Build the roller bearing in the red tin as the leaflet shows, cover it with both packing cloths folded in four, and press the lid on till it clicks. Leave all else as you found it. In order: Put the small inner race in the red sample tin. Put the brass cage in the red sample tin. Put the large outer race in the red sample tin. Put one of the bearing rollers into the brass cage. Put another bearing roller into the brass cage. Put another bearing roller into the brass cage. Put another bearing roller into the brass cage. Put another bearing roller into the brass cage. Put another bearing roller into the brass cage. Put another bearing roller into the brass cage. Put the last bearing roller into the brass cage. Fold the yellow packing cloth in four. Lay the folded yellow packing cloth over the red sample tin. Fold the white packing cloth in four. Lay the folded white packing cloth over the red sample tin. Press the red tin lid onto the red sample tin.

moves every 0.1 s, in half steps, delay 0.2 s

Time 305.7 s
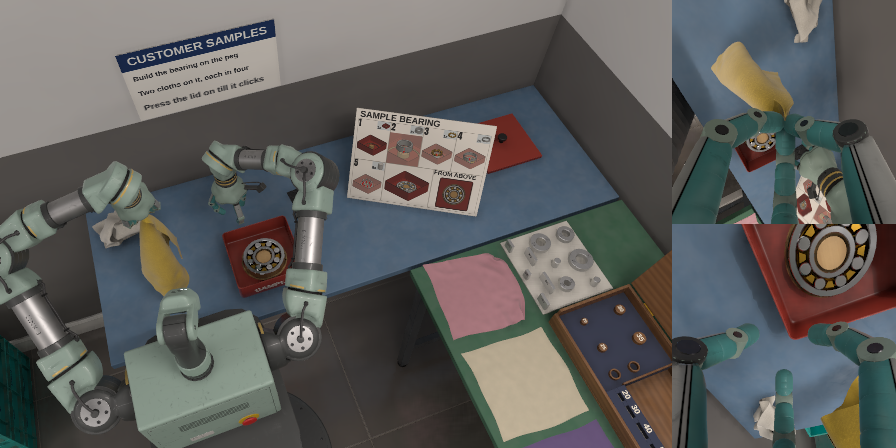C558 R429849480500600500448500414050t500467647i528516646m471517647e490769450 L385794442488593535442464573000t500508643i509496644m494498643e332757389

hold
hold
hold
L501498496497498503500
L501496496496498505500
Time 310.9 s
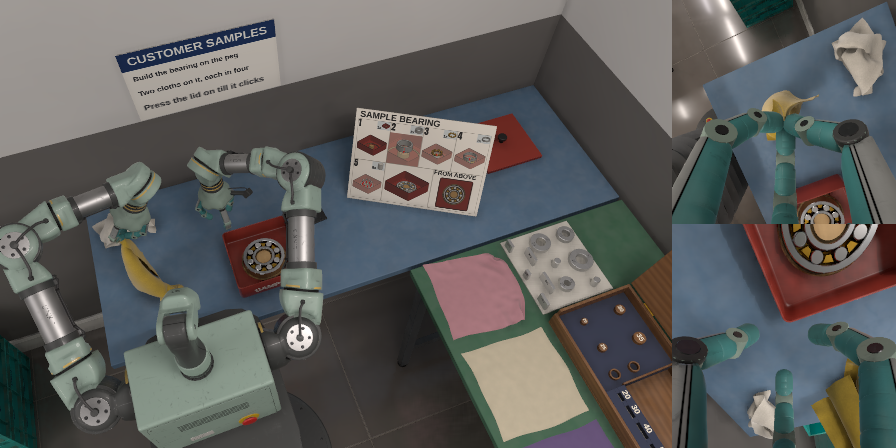C558 R418853477500600500448500414050t500467647i528516646m471517647e480771452 L365823441460592498461484591000t500508643i509496644m494498643e334763396

R466510481 L452562497495526492500
R466510483 L452558497493534491500
R468510484 L453556495493540489500
R470510484 L453554495493542489500
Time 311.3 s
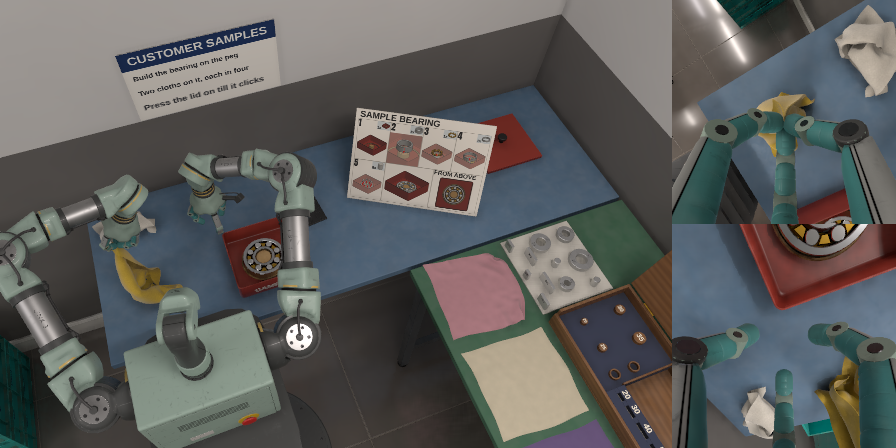C558 R413855474500600500448500414050t500467647i528516646m471517647e476772452 L358832441463593500470488595000t500508643i509496644m494498643e328769395

R473510486 L453554495493542489500
R475508487 L454556498493542491500
R479506488 L456556499493542491500
R480504490 L456556499493542491500
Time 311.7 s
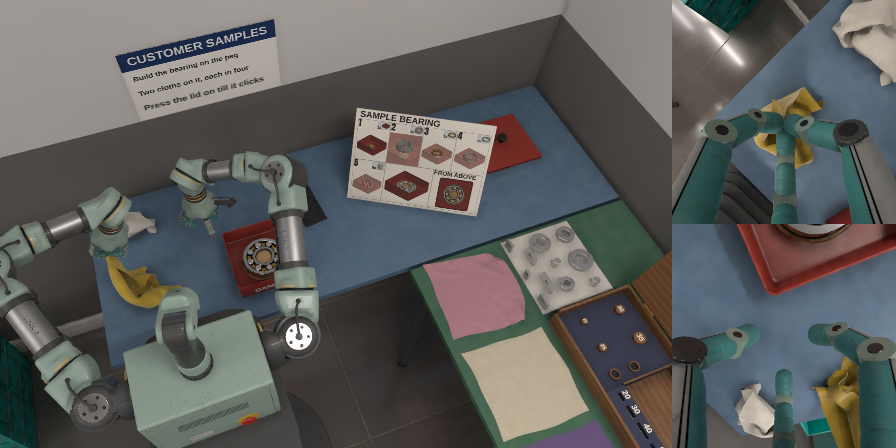C558 R408857472500600500448500414050t500467647i528516646m471517647e470773452 L349843441470595504495494600000t500508643i509496644m494498643e316778389

R482504491 L458552499493542489500
R485504490 L458550497493540489500
R486504491 L463544497495536492500
R488502491 L467540496494530493500
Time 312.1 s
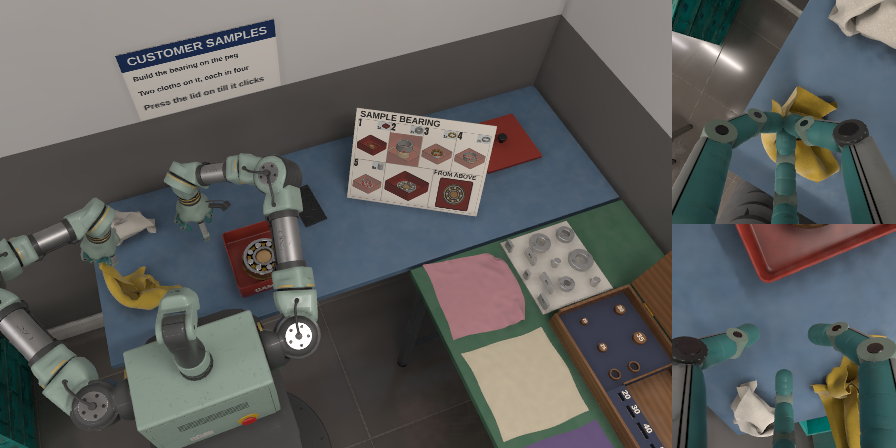C558 R404858471500600500448500414050t500467647i528516646m471517647e467774452 L341853441477597507519498598000t500508643i509496644m494499643e309785384

R491502495 L473532498496524494500
R493500495 L479526499496520494500
R497500497 L485516499497516497500
R499500497 L490510498499512497500
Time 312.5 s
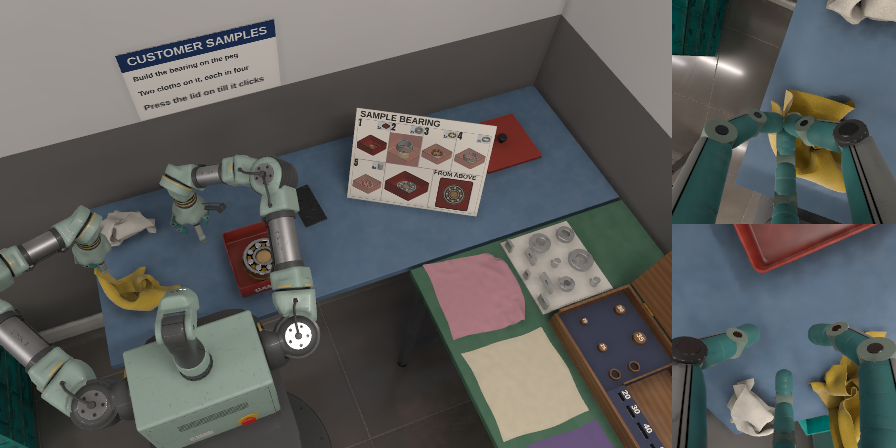C558 R402859470500600500448500414050t500467647i528516646m471517647e466775452 L336860441482598507535500594000t500508643i509496644m494499643e306788381

hold
hold
hold
hold
